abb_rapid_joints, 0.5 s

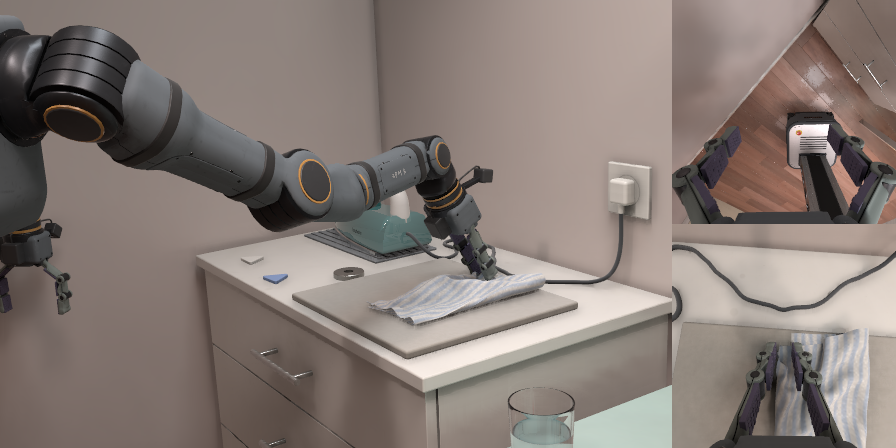R joints 46 29 43 9 -65 23, 665 -559 886, 37 -32 -87, -67 -74 -1, 21. L joints 23 0 85 0 -107 0, 532 216 833, 0 0 -100, 0 -100 0, 106. Torso joints 736. Camera -759 -712 1312, 94 26 -23, 25 -96 -7
T_ROB_R: MoveAbsJ [46.3,29.0,42.8,8.8,-65.3,23.2], vmax, fine, tool0;
T_ROB_R: g_MoveTo 20.7;
T_ROB_L: MoveAbsJ [22.7,-0.1,84.6,-0.1,-107.3,0.0], vmax, fine, tool0;
T_ROB_L: g_MoveTo 106.0;
Set_torso [736.0];

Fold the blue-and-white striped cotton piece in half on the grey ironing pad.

T_ROB_R: MoveAbsJ [46.5,29.0,42.4,8.9,-65.2,23.1], vmax, fine, tool0;
T_ROB_R: g_MoveTo 0.0;
T_ROB_L: MoveAbsJ [22.8,-0.1,84.6,-0.2,-107.3,0.0], vmax, fine, tool0;
